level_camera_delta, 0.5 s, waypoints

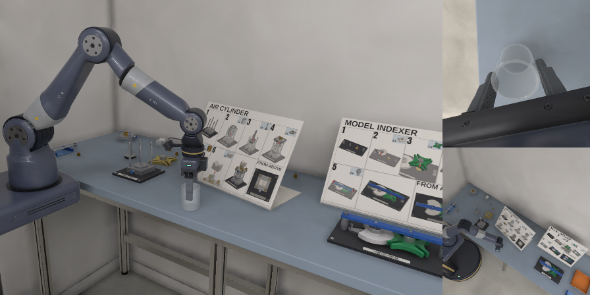R -71 470 1042, -1 100 0, 12 0 99, 57. Base. Camera 523, 1 30 96, 100 -5 0

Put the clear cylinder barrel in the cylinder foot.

R473413535500507500494 B500500500
